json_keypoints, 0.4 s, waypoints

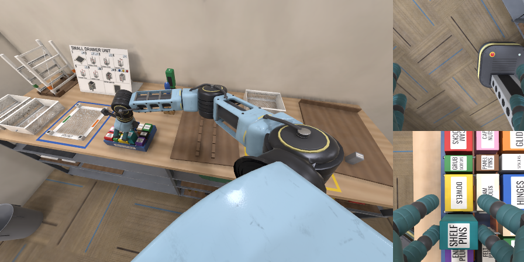R 611 -41 891, 32 24 -92, 61 -79 1, 38, tips 19 -27 131, 19 27 131, -19 25 131, -19 -25 131. L 378 427 1142, 0 0 -100, 0 -100 0, 112, tips 19 66 131, 19 -66 131, -19 -66 131, -19 66 131. Base. Head -41 53. Camera 109 -48 1398, 45 -40 -80, -66 -75 0
{"right": {"points": [573.3, -69.9, 1000.9, 593.6, -18.4, 890.6, 629.0, -63.8, 890.9], "thumb": [18.9, -27.0, 131.1], "index": [18.6, 26.8, 131.0], "middle": [-18.6, 25.4, 130.8], "ring": [-18.6, -25.2, 130.8]}, "left": {"points": [377.8, 426.9, 1262.0, 377.6, 360.8, 1142.1, 377.6, 492.5, 1141.9], "thumb": [18.6, 66.1, 131.1], "index": [18.6, -66.1, 131.0], "middle": [-18.6, -66.1, 131.0], "ring": [-18.6, 66.1, 131.0]}, "base": [0.0, 0.0, 0.000], "head": [-0.724, 0.921]}

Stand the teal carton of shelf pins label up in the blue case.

{"right": {"points": [573.7, -70.0, 988.8, 594.0, -18.4, 878.5, 629.5, -64.0, 878.9], "thumb": [18.9, -26.6, 131.0], "index": [18.6, 27.6, 130.9], "middle": [-18.6, -4.6, 117.6], "ring": [-18.6, 4.8, 117.3]}, "left": {"points": [377.8, 426.1, 1262.1, 377.7, 360.1, 1142.2, 377.8, 491.8, 1142.1]}, "base": [0.2, 0.1, 0.000], "head": [-0.721, 0.920]}
